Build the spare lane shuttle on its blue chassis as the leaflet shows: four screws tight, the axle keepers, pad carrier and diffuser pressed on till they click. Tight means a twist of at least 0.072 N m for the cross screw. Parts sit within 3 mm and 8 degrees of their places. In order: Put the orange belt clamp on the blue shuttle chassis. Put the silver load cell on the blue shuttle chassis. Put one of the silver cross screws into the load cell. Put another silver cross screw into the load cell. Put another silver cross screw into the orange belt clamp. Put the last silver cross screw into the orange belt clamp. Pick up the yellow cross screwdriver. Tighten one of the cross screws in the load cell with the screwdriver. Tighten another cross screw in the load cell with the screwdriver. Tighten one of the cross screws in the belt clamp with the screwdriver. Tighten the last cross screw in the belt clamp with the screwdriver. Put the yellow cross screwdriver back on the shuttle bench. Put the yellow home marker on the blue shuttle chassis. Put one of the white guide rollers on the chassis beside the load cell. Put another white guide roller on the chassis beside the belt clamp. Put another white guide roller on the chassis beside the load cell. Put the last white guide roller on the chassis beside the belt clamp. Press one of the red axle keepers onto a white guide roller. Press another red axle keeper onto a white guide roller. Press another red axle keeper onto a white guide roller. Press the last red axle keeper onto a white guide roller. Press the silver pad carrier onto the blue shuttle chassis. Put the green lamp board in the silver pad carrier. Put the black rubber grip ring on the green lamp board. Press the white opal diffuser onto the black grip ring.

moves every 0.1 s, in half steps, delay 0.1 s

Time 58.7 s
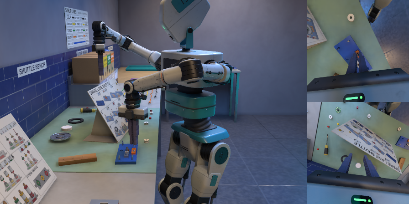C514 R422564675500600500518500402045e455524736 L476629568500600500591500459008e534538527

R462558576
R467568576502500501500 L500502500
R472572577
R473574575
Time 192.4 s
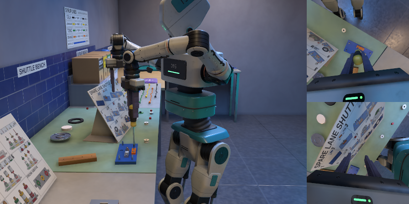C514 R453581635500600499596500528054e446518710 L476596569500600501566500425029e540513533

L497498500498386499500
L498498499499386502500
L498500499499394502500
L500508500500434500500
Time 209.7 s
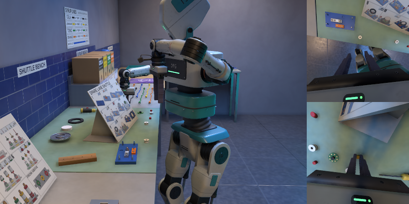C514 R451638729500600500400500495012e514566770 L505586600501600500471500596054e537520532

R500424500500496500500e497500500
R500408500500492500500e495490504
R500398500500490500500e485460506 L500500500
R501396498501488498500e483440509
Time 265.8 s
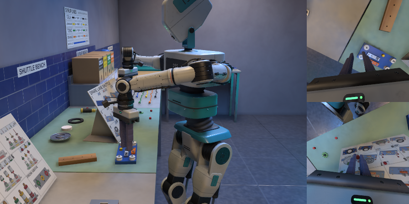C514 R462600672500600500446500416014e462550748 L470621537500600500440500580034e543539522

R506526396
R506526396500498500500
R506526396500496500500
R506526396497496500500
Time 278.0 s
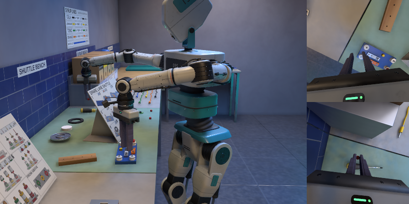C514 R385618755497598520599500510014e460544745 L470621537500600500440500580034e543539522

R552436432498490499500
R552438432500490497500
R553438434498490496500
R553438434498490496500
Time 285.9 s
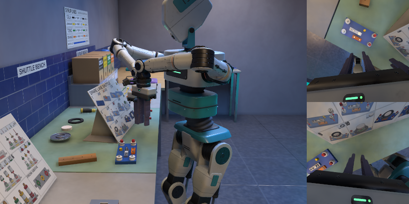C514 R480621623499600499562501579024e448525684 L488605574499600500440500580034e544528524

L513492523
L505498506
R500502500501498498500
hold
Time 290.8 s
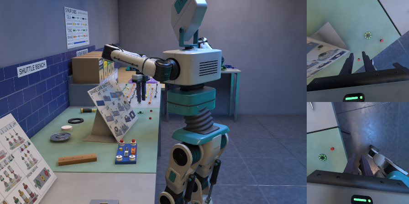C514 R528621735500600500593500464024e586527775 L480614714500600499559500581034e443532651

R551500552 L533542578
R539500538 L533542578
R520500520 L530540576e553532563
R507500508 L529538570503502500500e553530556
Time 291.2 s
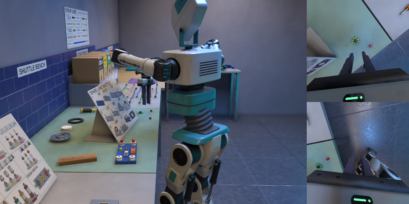C514 R539621746500600499593500464024e605531776 L487624731500600499560501580034e453539668

L525530559e547526544
L519522545
L510512523
L502504507
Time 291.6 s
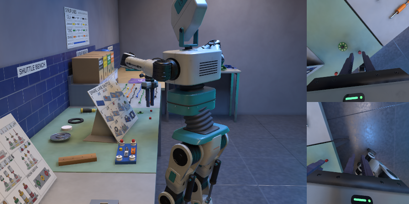C514 R540621747500600500593500464024e606531775 L493631744500600499561500580034e463545678

L499500502
hold
L500502500
L504514498
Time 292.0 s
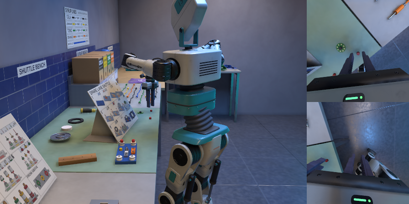C514 R540621747500600500593500464024e606531775 L493631745500600500561500580034e464546678

L505526496
L505526496
L503522500
L500518500
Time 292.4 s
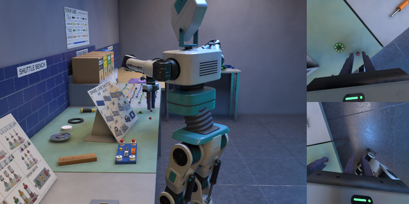C514 R540621747500600500593500464024e606531775 L494636745500600500560500580034e464548679

L500516500500500500466
L500512500
L500508500
L499504502
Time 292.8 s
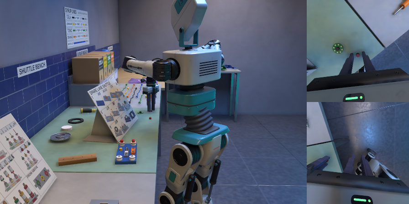C514 R540621747500600500593500464024e606531775 L494639745500600500561500580029e465550679

hold
hold
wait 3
L498476499
L499450494
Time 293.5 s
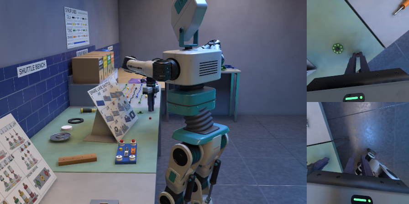C514 R540621747500600500593500464024e606531775 L494639745500600500561500580014e465550679

L498432473
L496430446
L494448420
L492474401
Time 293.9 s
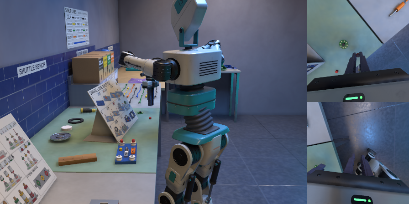C514 R540621747500600500593500464024e606531775 L494626739500600501560499580014e459541674

L491488393e445470433
L491492390e451470430
L493492391
L493494397
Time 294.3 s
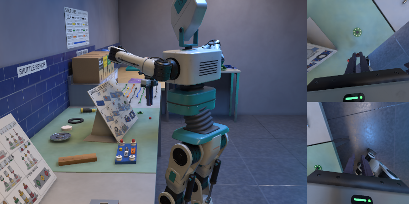C514 R540621747500600500593500464024e606531775 L492622717500600502561499580014e447534659

L493494414
L494496432
L496498462
hold
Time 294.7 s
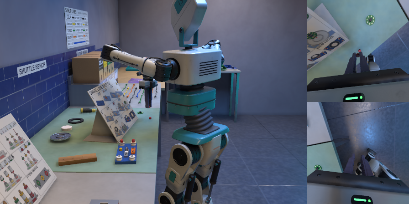C514 R540621747500600500593500464024e606531775 L490620698500600501560499580014e440531646

hold
hold
B500500501
B500500509
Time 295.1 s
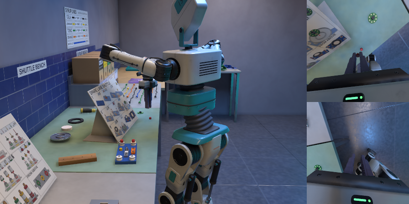C514 R540621747500600500593500464024e606531775 L490620696500600500560500580014e440531645

B500500523
R498500499 B500500538
B500500552
R498500499 L500500497 B500500562
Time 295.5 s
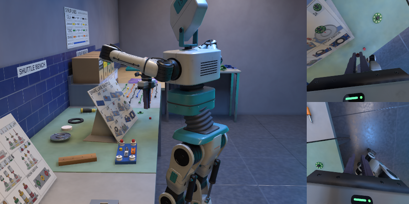C514 R534621746500600500595500470024e598531778 L487620692500600500555500583014e440531637

R498500499 B500500567
B500500568
B500500566
B500500559
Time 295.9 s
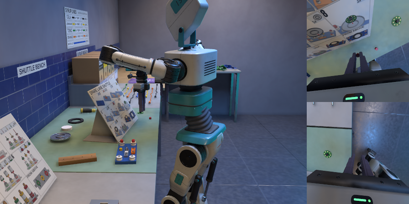C514 R515621738500600500599500489024e571531783 L480620676500600500538500593014e445531614

B500500548
B500500534
B500500518
R502500501 L499500502
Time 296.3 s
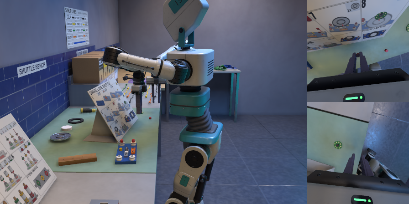C514 R502621731501600500600499504024e551531783 L477620664500600500523500597014e452531597

L500500503
hold
hold
R500500500
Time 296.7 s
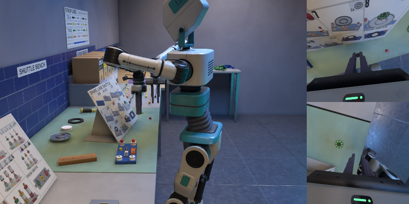C514 R502621730500600500600500505024e550531783 L477620664500600500523500597014e452531596

hold
hold
L495500476500496500500
L492500451500490500500
L487500425500486500500
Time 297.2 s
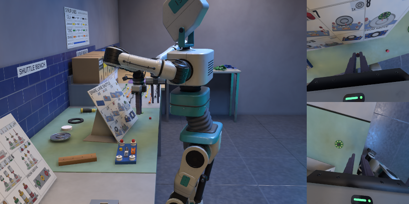C514 R502621730500600500600500505024e550531783 L477620662500600500521500598014e452531594

L484500409500484500500
L484500402498482499500
L484500399497480500500e537504390
L483500397497480500500e549508389
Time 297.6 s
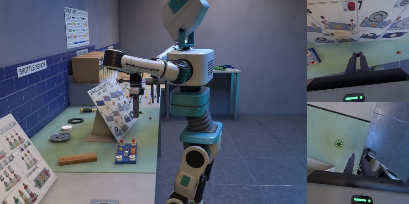C514 R502621730500600500600500505024e550531783 L474620643500600501510499600014e456533573

L482500398497482500500e560520385
L481500397498482499500e575528386
L481500397497480500500
L483500397497480500500
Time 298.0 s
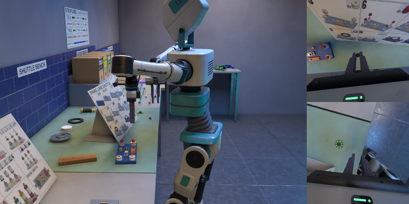C514 R502621730500600500600500505024e550531783 L470620621500600501495499600014e470537547

L482500395497482500500
L481500397497482500500
L481500397497480500500
L482500395497480500500
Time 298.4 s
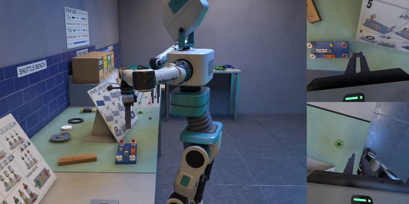C514 R502621730500600500600500505024e550531783 L466620599500600501481499598014e492548528

L485502395497482500500e595554474
L490504394497482500500e589550485
L502506396497480500500e588546494
L518510398497480500500e593542500
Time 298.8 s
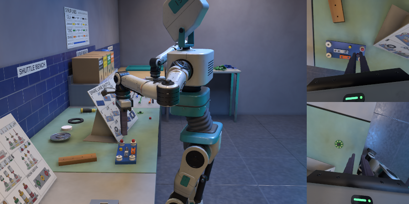C514 R502621730500600500600500505024e550531783 L463621577500600501467499594014e515560521

L531512403497482500500e599524502
L540516405498482499500e595506507
L541518410497482498500e586504510
L533520430497486500500e565508514
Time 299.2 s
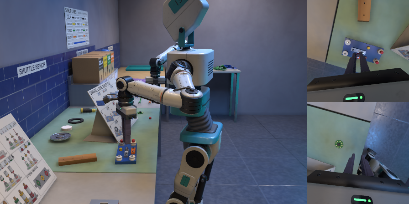C514 R502621730500600500600500505024e550531783 L470624555500600501454499589014e537567522

L524522453497492500500e544506511
L511514476498496499500e519500505
Le504500501
hold
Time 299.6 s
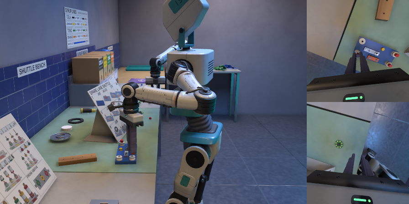C514 R502621730500600500600500505024e550531783 L475628544500600501447500585014e547568524

L500500500
hold
L500506500
L502512501
L503514500
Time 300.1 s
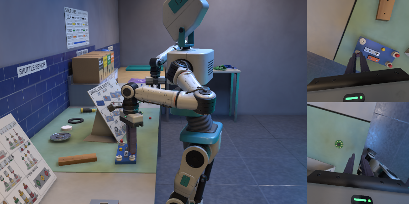C514 R502621730500600500600500505024e550531783 L475628544500600500447500585014e547568524

L501512498
L500514500
L499516502
L500516500
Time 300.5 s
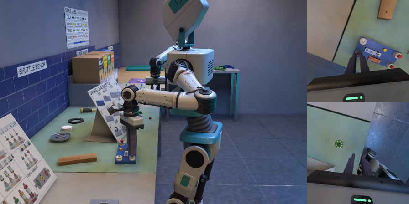C514 R502621730500600500600500505024e550531783 L475631544500600500447500585014e547568524

L500516500
L502516501500500500500
L502514501
L502506501e503510502
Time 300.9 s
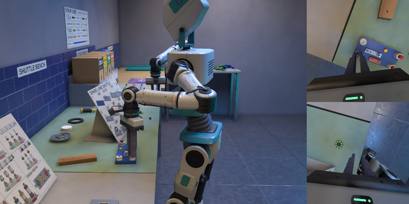C514 R502621731500600500600500505024e550531783 L475632544500600499447500585014e547567524

L502498501
L502496501
hold
hold
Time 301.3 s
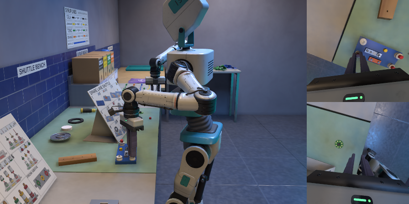C514 R502621730500600500600500505024e550531783 L475632544500600500447500585014e548568524

hold
L497498500
L497500500500500500510
L500500500
hold
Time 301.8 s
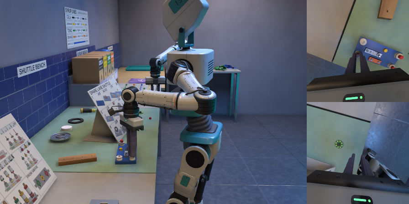C514 R502621730500600500600500505024e550531783 L475632544500600500447500585014e547568524

hold
hold
hold
R498500503 L500500500
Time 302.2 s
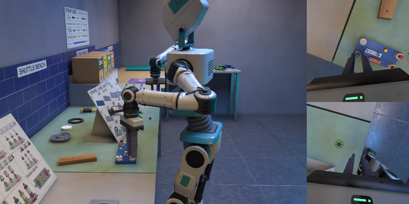C514 R502621730500600500600500505024e550531783 L475632544500600500447500585024e547568524

R486500515 L500490500
R474500531 L499480504
R459500547 L495474519
R449500557 L491474538
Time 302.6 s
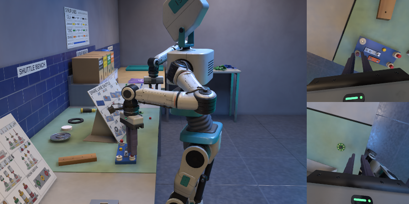C514 R498621735500600500600500505024e551532784 L475629545500600500447500585024e547568524

R445500562 L482482567e454498488
R447500563 L476492590500502500509e431494485
R454500553 L474496601e411484485
R465500539 L475496605e397474489
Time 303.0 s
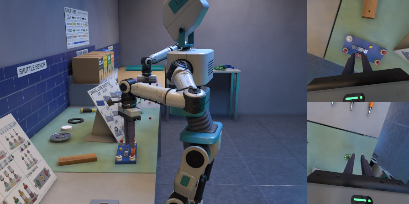C514 R486621748501600499600499505024e549533784 L471626561500600499448501585024e537566522

R481500521 L475496605503502500500e388464498
L478498604e383454509
L484498606e376444521
L493498608502502501500
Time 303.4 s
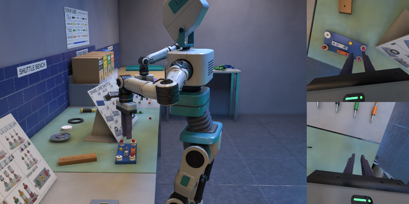C514 R483621752501600500600499505024e548533783 L466625584500600499449501586033e512558521

L507500609
L516500608e386444564
L519500607
L520498606503502500500
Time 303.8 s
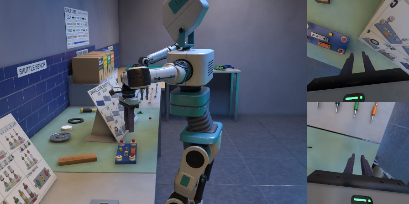C514 R483621752500600500600500505024e548533783 L468625607500600499449501586033e484545533

L523500608
L523500608503502500500
L521500607e431476621
L523500608e444482623
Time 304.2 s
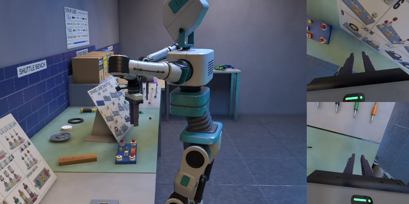C514 R483621752500600500600500505024e548533783 L473625630500600498451501587033e463537556

L523500608503502500500e457490623
L522500610e469496620
L523498608e479502613
L521498607503502500500e491502611
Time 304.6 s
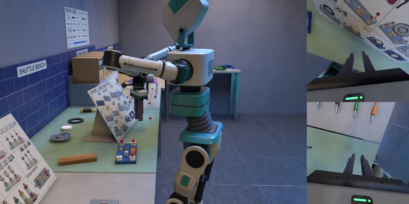C514 R483621752500600500600500505024e548533783 L478625653500600499451501587033e453534584

L521500607e499504607
L521500607503502500500e507508603
L521500607e515508599
L524502604
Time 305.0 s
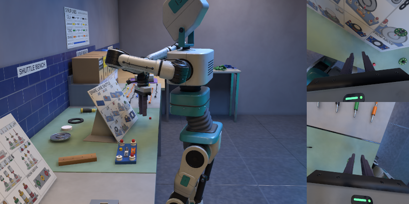C514 R483621752500600500600500505024e548533783 L483625676500600499452501588033e452534609

L529510600503502500500
L535520590
L536528568
L530528546
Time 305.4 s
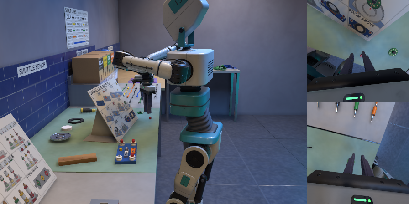C514 R483621752500600500600500505024e548533783 L490628696500600499453501588033e458539630

L517518523
hold
hold
hold
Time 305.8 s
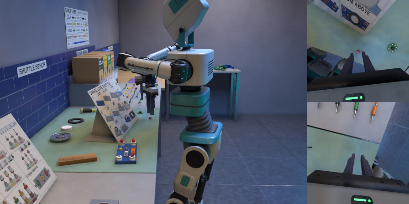C514 R483621752500600500600500505024e548533783 L494631701500600500453500588033e461542637

L496512499
L496526499
L496528499
L499520502
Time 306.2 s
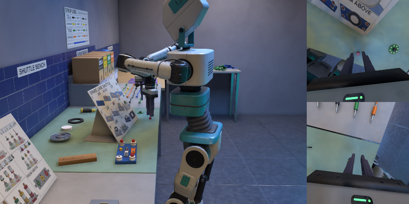C514 R483621752500600500600500505024e548533783 L493635700500600500453500588033e461543637

L500518500
L500516500500502500467
L500512500
L500508500
